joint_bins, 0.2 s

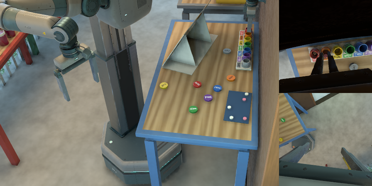R joints 6 110 0 116 111 -87 24, 410 -531 459, 0 0 -100, 0 -100 0, 128. L joints 74 90 -114 96 -95 50 -139, 354 669 78, 0 0 -100, 55 -84 0, 16. Torso joints 880. Base. Camera 1394 -998 1356, -59 44 -67, 67 73 -11

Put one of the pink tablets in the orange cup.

128 128 128 128 128 128 128 255 128 128 128 128 128 128 129 1 128 128 128 128
